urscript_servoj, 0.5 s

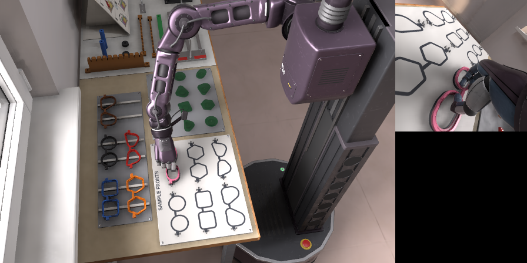R joints 90 5 -147 77 11 19 73, 460 47 9, 0 -1 -100, -6 100 -1, 10, tips 14 21 91, 15 50 92, 5 37 56, -8 35 50, -18 34 46. Torso joints 714. Base. Camera 480 706 1119, -9 -57 -82, -99 15 1
servoj([1.5690, 0.0905, -2.5665, 1.3423, 0.1863, 0.3230, 1.2669])
rq_move(223)
set_thumb([0.014, 0.021, 0.091])
set_index([0.015, 0.050, 0.092])
set_middle([0.005, 0.037, 0.056])
set_ring([-0.008, 0.035, 0.050])
set_little([-0.018, 0.034, 0.046])
set_torso([0.714])
set_base([0.000, 0.000, 0.0000])

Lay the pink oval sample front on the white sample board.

servoj([1.5498, 0.1089, -2.5259, 1.3358, 0.0422, 0.3215, 1.3854])
rq_move(233)
set_thumb([0.014, 0.022, 0.090])
set_index([0.016, 0.045, 0.090])
set_ring([-0.008, 0.034, 0.050])
set_torso([0.711])
